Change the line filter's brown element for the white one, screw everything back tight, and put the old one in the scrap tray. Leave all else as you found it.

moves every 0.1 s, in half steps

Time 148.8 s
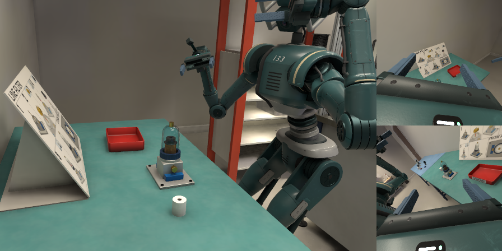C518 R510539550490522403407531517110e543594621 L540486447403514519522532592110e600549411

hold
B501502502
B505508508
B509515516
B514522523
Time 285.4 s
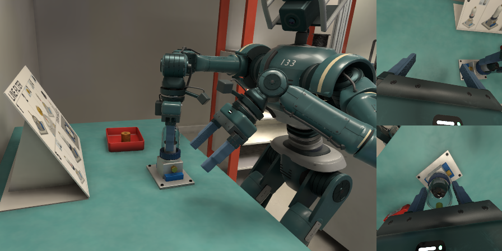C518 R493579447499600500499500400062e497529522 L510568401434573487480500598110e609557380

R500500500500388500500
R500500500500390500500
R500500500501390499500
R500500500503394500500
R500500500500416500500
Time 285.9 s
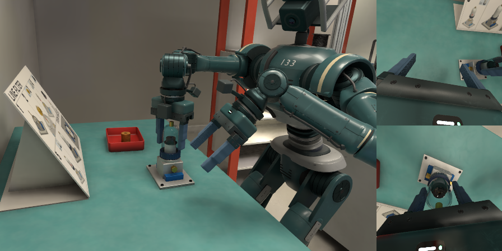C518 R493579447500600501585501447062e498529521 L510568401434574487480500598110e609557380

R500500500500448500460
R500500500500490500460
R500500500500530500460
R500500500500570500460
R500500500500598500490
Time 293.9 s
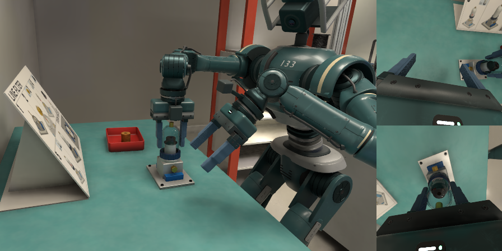C518 R493580447500600501595500530053e498529521 L510568401433573487480500598110e609557380

hold
hold
hold
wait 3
R500492500
R500482500500500500540
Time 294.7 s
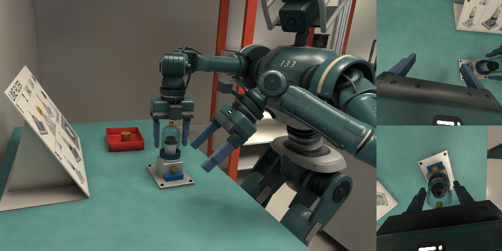C518 R493579447500600501596499529068e498528521 L510568401434574487480500598110e609557380

R500458500499496501540
R500434500500490500540
R500416500500478500500
R500416500500464500500
R494430514497456506500
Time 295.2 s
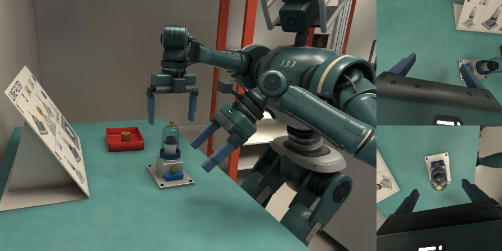C518 R493560447499600501588500548110e499520520 L510568401433573487480500598110e609557380

R484450530495452512500
R467476556490450522500
R456496577487450533500
R451508592487452539500
R450508597489452542500
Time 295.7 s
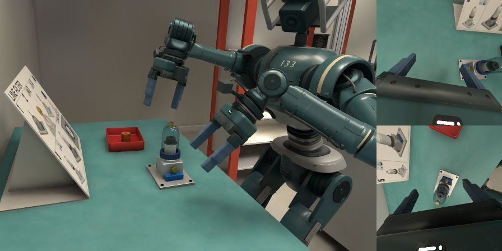C518 R483557465475596485554526580110e491517544 L510568401433573487480500598110e609557380

R450508597492452545500
R451506598495454545500
R453506597499456547500
R456504591501460545500
R465502572502470538500
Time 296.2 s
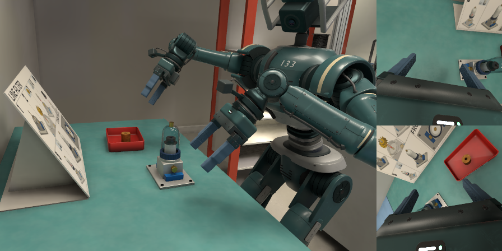C518 R471558488450580467507542591110e492522581 L510568401433573487480500598110e609557380

R478502550503482527500
R487502525502492514500
hold
R497500500500500500500
hold
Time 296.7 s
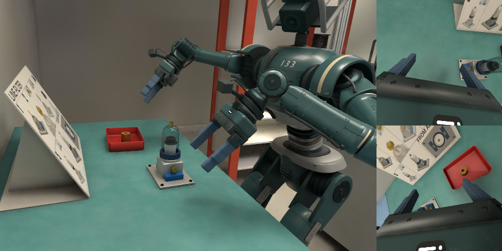C518 R467558495443573463494541591110e495525590 L510568401434574487480500598110e609557380

R500500500
hold
hold
hold
hold
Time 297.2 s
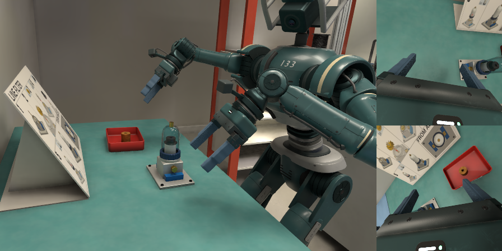C518 R467558495443574463494541591110e495525590 L510568401434573487480500598110e609557380

hold
hold
hold
hold
hold
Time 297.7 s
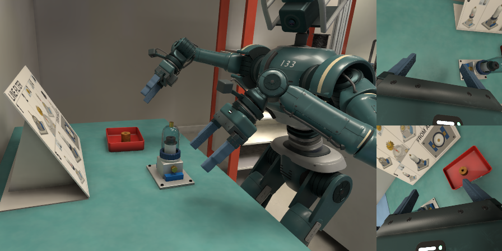C518 R467558495443574463494541591110e495525590 L510568401433573487480500598110e609557380

done
